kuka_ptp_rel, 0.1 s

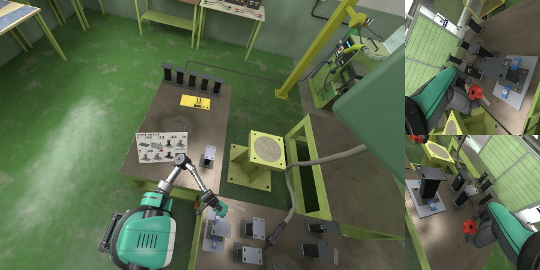R joints 148 67 -89 114 103 -74 20, 523 -180 320, 8 4 -100, 84 53 9, 18, tips 16 23 124, 16 70 126, 6 44 65, -10 42 58, -22 42 52. L joints 148 69 -90 119 93 -79 14, 524 218 307, 18 20 -96, -83 56 -4, 19, tips 15 -23 124, 15 -69 126, 7 -45 65, -10 -42 58, -21 -41 52. Torso joints 78. Base. Camera 278 17 1475, 3 54 -84, 98 16 14

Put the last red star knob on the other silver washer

R: PTP_REL {A1 -3.00, A2 -2.14, A3 0.05, A4 -0.86, A5 2.24, A6 2.08, A7 -6.59}
R: GRIP(3.3)
R: SET_thumb({thumb_x 0.0, thumb_y 1.0, thumb_z 0.0})
R: SET_index({index_x 0.0, index_y -1.0, index_z 0.0})
R: SET_middle({middle_x 0.0, middle_y 1.0, middle_z -1.0})
R: SET_ring({ring_x 0.0, ring_y 1.0, ring_z 0.0})
L: PTP_REL {A1 -2.89, A2 2.18, A3 -1.03, A4 1.52, A5 -1.44, A6 2.97, A7 -2.46}
L: GRIP(3.8)
